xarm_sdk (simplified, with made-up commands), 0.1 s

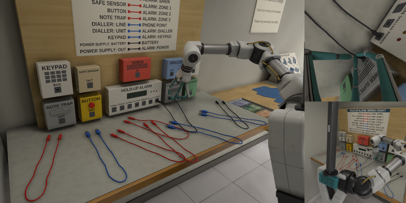R 704 -140 49, 34 -5 -94, 93 -13 34, 11, tips 0 -19 167, 7 5 198, -7 5 199. Base. Camera -26 717 495, 67 -63 -39, -67 -74 5
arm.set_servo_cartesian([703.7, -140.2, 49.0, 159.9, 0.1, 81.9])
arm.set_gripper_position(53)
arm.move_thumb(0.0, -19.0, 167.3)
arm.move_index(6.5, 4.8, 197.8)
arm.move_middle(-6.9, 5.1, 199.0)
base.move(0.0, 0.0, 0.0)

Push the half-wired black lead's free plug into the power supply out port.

arm.set_servo_cartesian([700.4, -139.9, 49.5, 160.1, 0.2, 81.9])
arm.set_gripper_position(31)
arm.move_thumb(0.0, -18.6, 167.5)
arm.move_index(-3.9, 3.9, 194.7)
arm.move_middle(2.5, 4.3, 196.1)
base.move(-0.1, 0.0, 0.0)
